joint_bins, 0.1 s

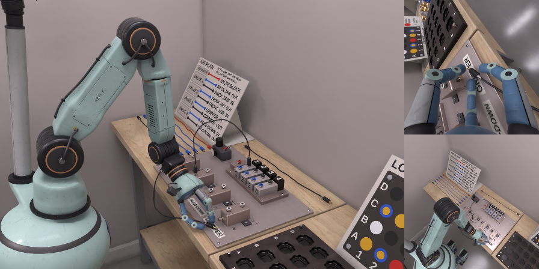R joints 14 27 143 -109 49 -1, 276 -266 22, 8 -78 -62, -7 62 -78, 29, tips 0 -21 147, 21 12 147, -19 11 147. Torso joints 255. Camera -279 -1015 755, 53 73 -44, 81 -59 -2

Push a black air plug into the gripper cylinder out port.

129 128 130 122 129 131 59 128 128 128 127 128 128 128 128 128 128
